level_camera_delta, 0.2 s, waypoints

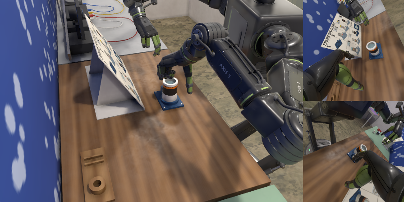R -8 515 1024, 0 100 0, 59 0 -81, 76, tips 14 1 124, 23 92 125, 6 93 125, -10 40 66, -22 39 59. L 75 456 671, 0 100 0, 69 0 -72, 96, tips 15 10 123, 24 -100 126, 7 -104 126, -10 -40 66, -21 -39 60. Base. Camera 658, 0 62 78, 100 0 0

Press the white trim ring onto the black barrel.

done
